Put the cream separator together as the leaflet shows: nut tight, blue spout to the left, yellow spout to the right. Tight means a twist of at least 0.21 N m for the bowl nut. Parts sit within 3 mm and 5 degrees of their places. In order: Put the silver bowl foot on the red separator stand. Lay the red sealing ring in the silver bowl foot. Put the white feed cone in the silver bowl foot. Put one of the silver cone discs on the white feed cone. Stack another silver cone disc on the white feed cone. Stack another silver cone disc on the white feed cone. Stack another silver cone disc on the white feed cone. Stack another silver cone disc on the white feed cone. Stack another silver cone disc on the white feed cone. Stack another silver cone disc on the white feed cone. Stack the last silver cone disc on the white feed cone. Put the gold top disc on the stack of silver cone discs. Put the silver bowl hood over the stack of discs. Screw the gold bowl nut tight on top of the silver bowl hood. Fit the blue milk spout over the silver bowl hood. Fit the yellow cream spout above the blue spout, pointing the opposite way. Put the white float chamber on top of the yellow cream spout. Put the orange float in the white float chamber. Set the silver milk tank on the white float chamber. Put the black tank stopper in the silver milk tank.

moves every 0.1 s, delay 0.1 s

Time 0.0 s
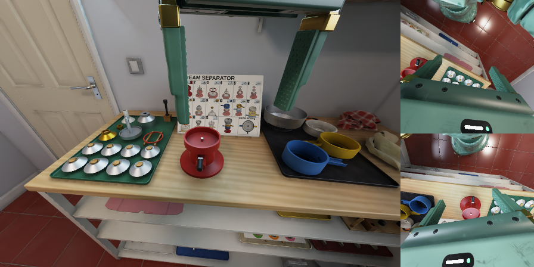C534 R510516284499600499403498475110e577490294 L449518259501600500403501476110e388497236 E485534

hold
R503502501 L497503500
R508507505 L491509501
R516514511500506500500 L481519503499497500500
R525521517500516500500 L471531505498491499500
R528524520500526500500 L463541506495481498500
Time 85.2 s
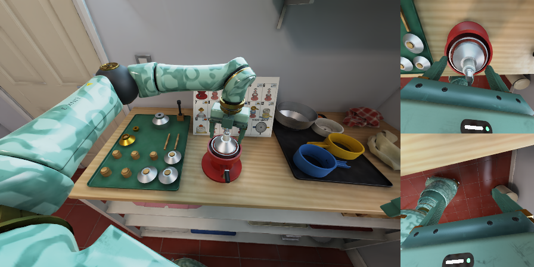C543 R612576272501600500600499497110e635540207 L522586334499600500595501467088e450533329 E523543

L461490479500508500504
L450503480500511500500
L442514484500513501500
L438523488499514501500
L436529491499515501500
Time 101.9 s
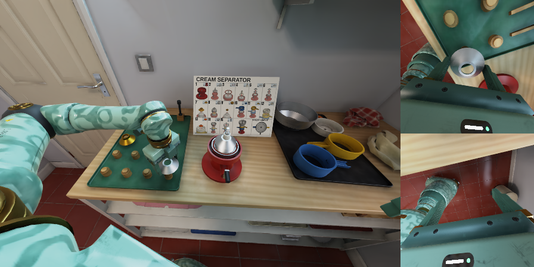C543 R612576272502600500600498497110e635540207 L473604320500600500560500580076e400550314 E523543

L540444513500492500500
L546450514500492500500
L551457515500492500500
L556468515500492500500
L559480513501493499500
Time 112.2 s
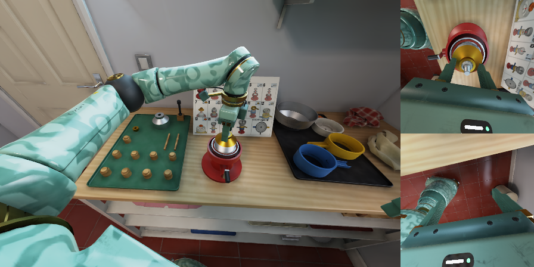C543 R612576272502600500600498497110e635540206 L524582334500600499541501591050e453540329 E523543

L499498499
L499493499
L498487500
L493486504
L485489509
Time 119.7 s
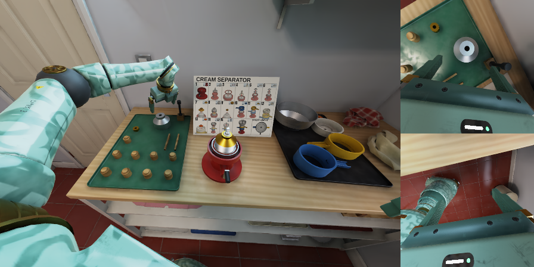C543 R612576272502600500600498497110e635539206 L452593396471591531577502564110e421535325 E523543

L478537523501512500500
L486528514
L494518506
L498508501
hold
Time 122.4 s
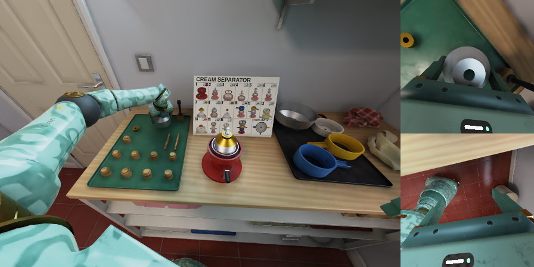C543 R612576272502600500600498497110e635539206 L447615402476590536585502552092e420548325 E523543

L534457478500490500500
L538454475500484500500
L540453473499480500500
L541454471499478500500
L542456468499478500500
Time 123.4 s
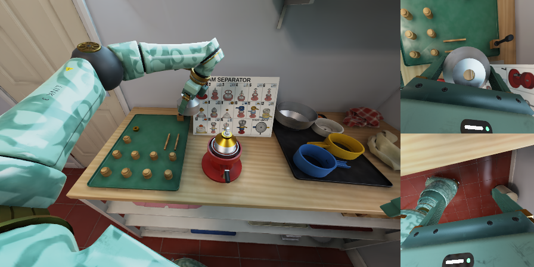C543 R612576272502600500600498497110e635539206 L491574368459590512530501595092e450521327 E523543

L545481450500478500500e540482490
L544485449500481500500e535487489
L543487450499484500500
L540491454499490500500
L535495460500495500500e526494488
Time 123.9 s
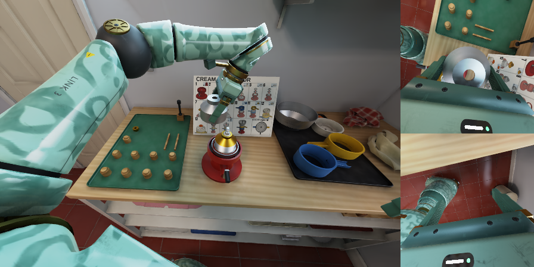C543 R612576272502600500600498497110e635539206 L514566343457590499499501600092e468515321 E523543

L524500471e518498492
L514506482e510504497
L506517492499500499500e504512503
L502525498
L500529499
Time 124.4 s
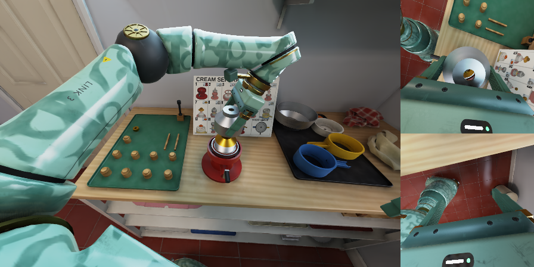C543 R612576272502600500600498497110e635539206 L522571334457590498498502600092e474517319 E523543

L500529499
L500524499
L500517500
L500508500
hold
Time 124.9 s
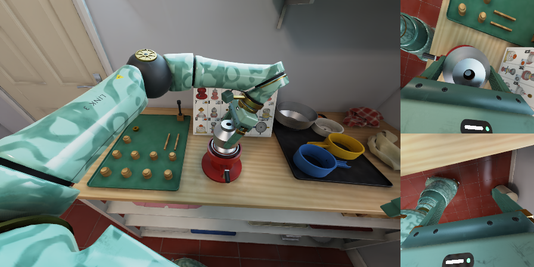C543 R612576272502600500600498497110e635539206 L522584334457590497498502600092e474527322 E523543

L500499499
hold
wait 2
L499504500
L499510500
L500513500
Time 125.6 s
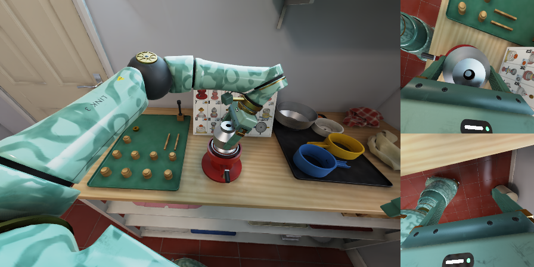C543 R612576272502600500600498497110e635539206 L522586335457590498498502600092e474527323 E523543

L500513500
L500511499
L499507499
L499503499
hold
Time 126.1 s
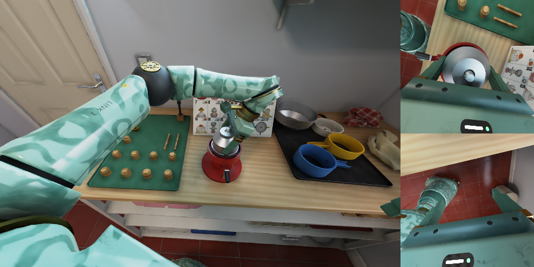C543 R612576272502600500600498497110e635539206 L522592335457590498498502600092e474532323 E523543

hold
L500499500
L500500500500500500516
hold
hold
hold
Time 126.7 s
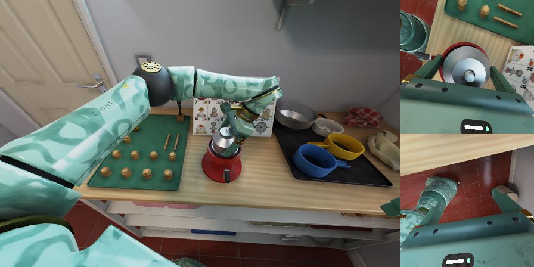C543 R612576272502600500600498497110e635539206 L522592335457590497498502600108e474532323 E523543

L500498499
L499492499
L498487500
L494487500
L488490499
L474494499
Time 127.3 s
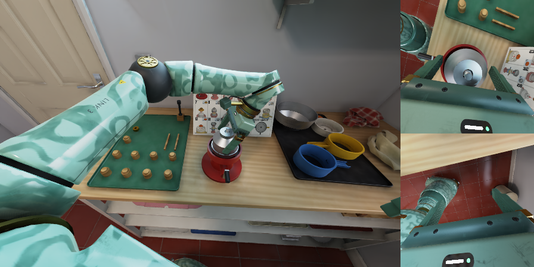C543 R612576272502600500600498497110e635539206 L520588334457590498498502600108e471529324 E523543

L459497498500499499500
L445498497500498498500
L436499497500497496500
L434500497500495495500
L434500497500494494460
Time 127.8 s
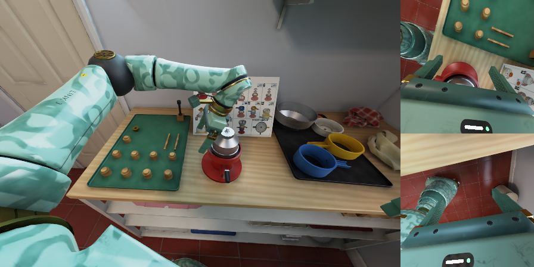C543 R612576272501600500600499497110e635539206 L498586334461592498495501600108e446528328 E523543

L434500497500494493460
L434501497500494493460
L434503500500494494479
L435504505501494494500
L436506512501494494500
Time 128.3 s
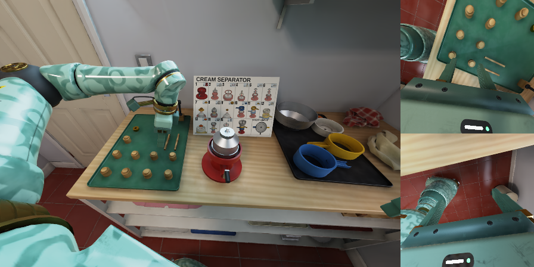C543 R612576272501600500600499497110e635539206 L463587333474597495485501599048e406532318 E523543

L438508518501494494500
L442510527502494494500
L447512535502494494500
L456515545502494494500
L464517552503494494500
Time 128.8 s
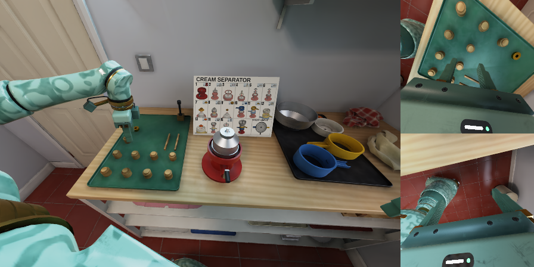C543 R612576272502600500600498497110e635539206 L431592345488599495474501597048e383538299 E523543

L472519558503494494500
L478520561503495494500
L481523561503496496500
L482527557503498498500
L485528546
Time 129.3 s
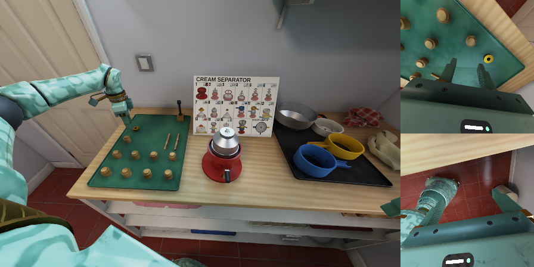C543 R612576272502600500600498497110e635539206 L416602375499600497465502594048e392541308 E523543

L489527533
L493523518
L497518507
L499510502
L499503501501499500500
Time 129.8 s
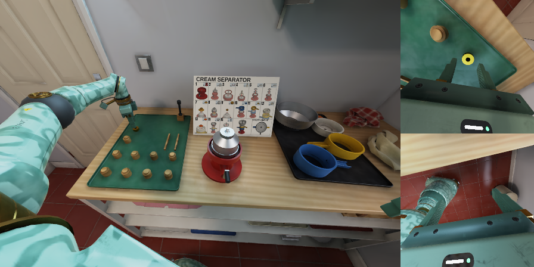C543 R612576272502600500600498497110e635539206 L411615390500600499465501594048e407548319 E523543

hold
L500499500
L500500499
L500503499
L500508500
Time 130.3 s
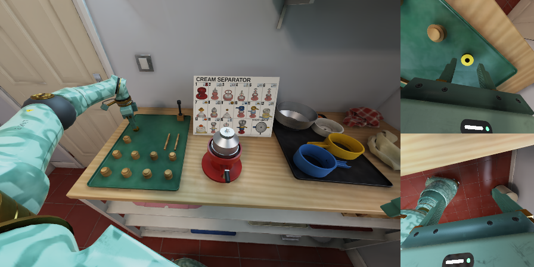C543 R612576272502600500600498497110e635539206 L411616390500600500464501593048e407548319 E523543

L500514500
L500518499
L500515499
L500510499
hold
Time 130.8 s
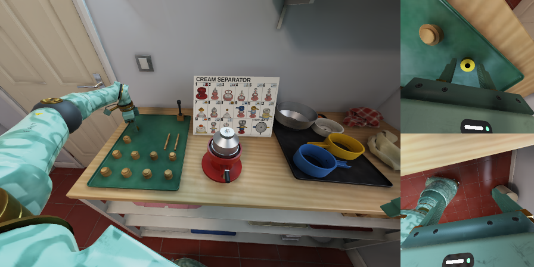C543 R612576272502600500600498497110e635539206 L411623390500600499464501593048e409552320 E523543

L500501500
hold
L500500499500500500478
hold
hold
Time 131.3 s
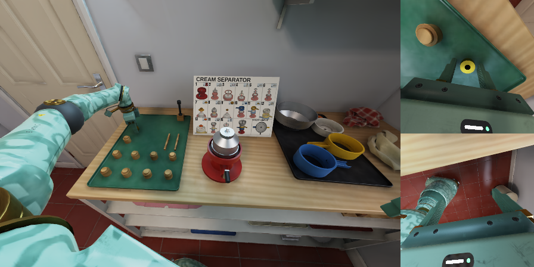C543 R612576272502600500600498497110e635539206 L411625390500600499464501593048e409553320 E523543

hold
hold
hold
L500499500
hold
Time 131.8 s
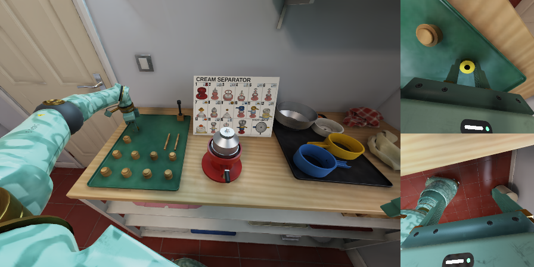C543 R612576272502600500600498497110e635539206 L411625390500600500464500593031e409553320 E523543

L500499500500500500494
hold
hold
L500492499
L501486499
L506483496
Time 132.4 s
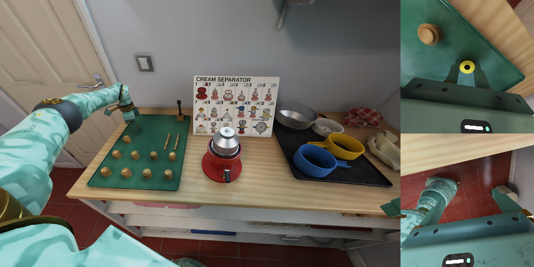C543 R612576272502600500600498497110e635539206 L412622390500600500464500593031e408551319 E523543

L515482492
L528479487
L540474483e488482494
L549469480
L553466478
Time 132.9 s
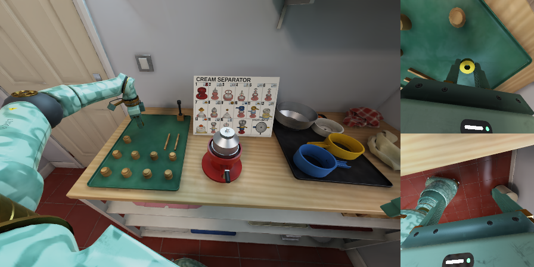C543 R612576272502600500600498497110e635539206 L426611384500600500464500593031e402545316 E523543

L554466477
L553467476
L554468475
L555468475
L556469474
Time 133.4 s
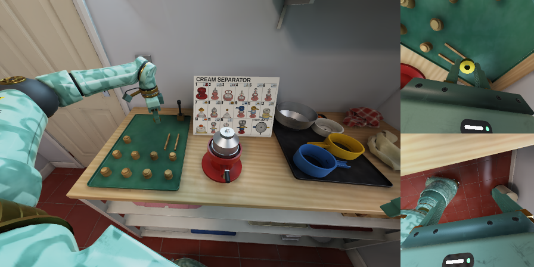C543 R612576272502600500600498497110e635539206 L457592370500600500464500593031e406537319 E523543

L557470473
L557472472
L556474472
L556476470
L557478469
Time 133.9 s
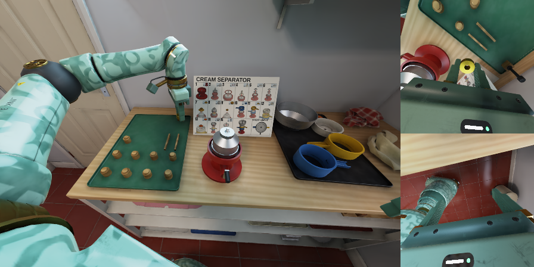C543 R612576272502600500600498497110e635539206 L488578355500600500464500593031e422530325 E523543

L558481469
L557483469
L554486469
L550488471
L539493477
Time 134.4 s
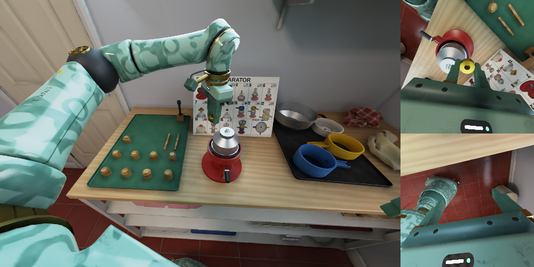C543 R612576272502600500600498497110e635539206 L515570340499600499464500593031e442526328 E523543

L526498485
L513505492
L504509497
hold
L499501500
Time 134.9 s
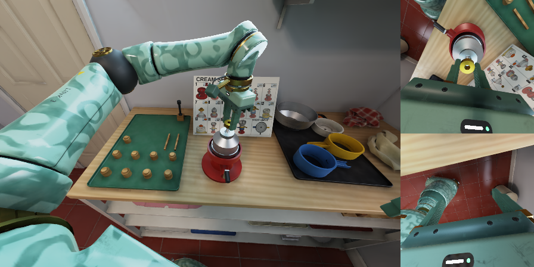C543 R612576272502600500600498497110e635539206 L525571335500600499464501593031e453526327 E523543

hold
hold
L499501500
L499503500
L499505500
L499505499
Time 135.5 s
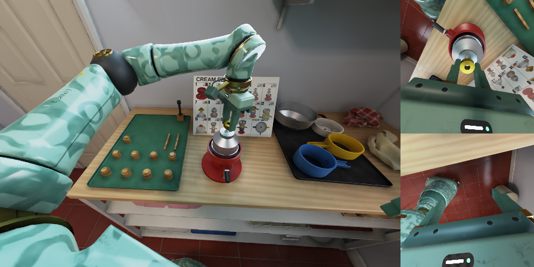C543 R612576272502600500600498497110e635539206 L525572335500600499464501593031e453527328 E523543

L500505499
L500505499
L499505499
L499503500
L500499500
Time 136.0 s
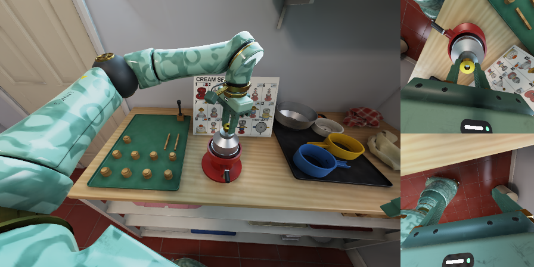C543 R612576272502600500600498497110e635539206 L525575335500600499464501593031e452529328 E523543

hold
hold
L499499499
hold
hold
L499499500500504500500
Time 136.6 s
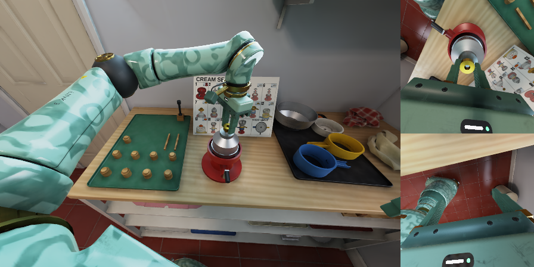C543 R612576272502600500600498497110e635539206 L525575335500600499464501593031e452529328 E523543

L499499500500523500500
L499499500500542500500
L499499500501551500500
L499499499501553500500
L499499500501553501500
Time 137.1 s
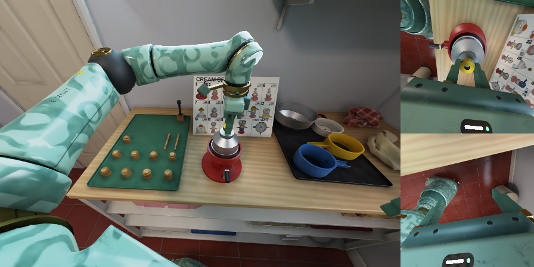C543 R612576272502600500600498497110e635539206 L524575334500600499526501597031e452527328 E523543

L500499500500553501500
L500499500500553500500
L499499500500554500500
L499499500500554500500
L499499500500553500500
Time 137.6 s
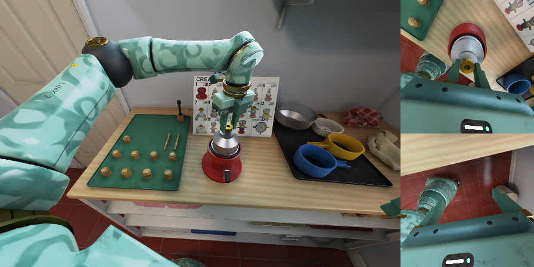C543 R612576272502600500600498497110e635539206 L524575334499600500598501520031e452521326 E523543

L499499499501553500500
L499499499500553500500
L500499500500553500500
L500499500500553500500
L500499500500553500500
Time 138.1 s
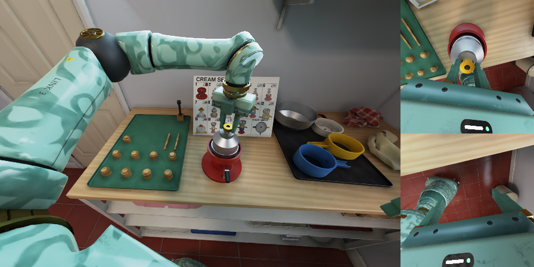C543 R612576272502600500600498497110e635539206 L523575335500600501577501436031e452519326 E523543

L500499500500553500500
L500499499500554500500
L499499499500554500500
L499499499500553500500
L500499499500553500500
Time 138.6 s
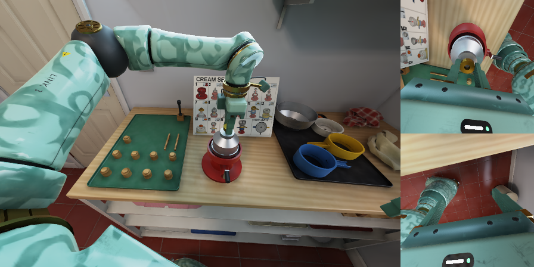C543 R612576272502600500600498497110e635539206 L523575336500600501487501401031e452516325 E523543

L500499499500553500500
L500499499500553500500
L500499499500553500500
L500499499500554500500
L500499499500554500500
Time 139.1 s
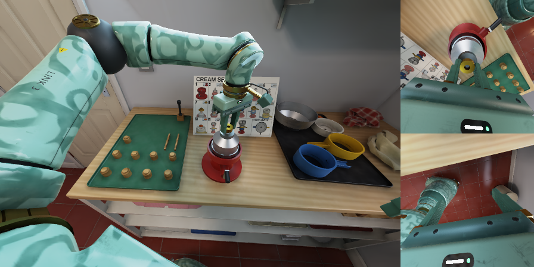C543 R612576272502600500600498497110e635539206 L524575336501600500406501467031e453514324 E523543

L500499499500553500500
L499499499500553500500
L499499499500550500500
L500499499500531501500
hold
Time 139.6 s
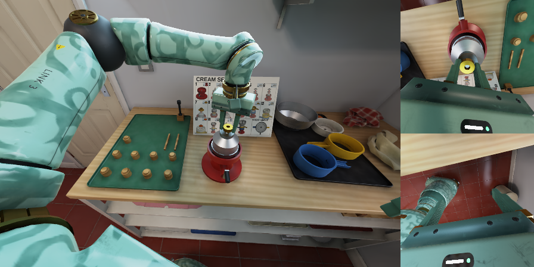C543 R612576272502600500600498497110e635539206 L525575335500600500414500551031e453512323 E523543

hold
L499499499500500500500
L499499499500500500514
L499499499500500500511
hold
